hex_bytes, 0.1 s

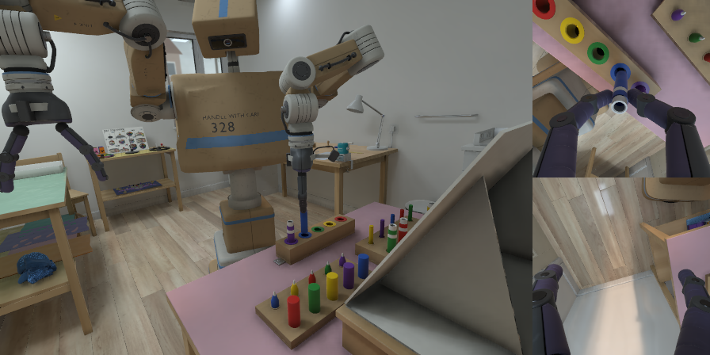R -385 96 455, 0 100 0, 96 0 27, 126, tips 0 -74 146, 0 74 147. L 78 238 622, 0 100 0, -16 0 -99, 13, tips 0 14 146, 0 -16 146. Base. Camera 364, -2 25 97, 100 6 0

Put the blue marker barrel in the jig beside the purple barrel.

8008008008008008000008008008008008008008017F483F800800800FF1800800800800800800800800800
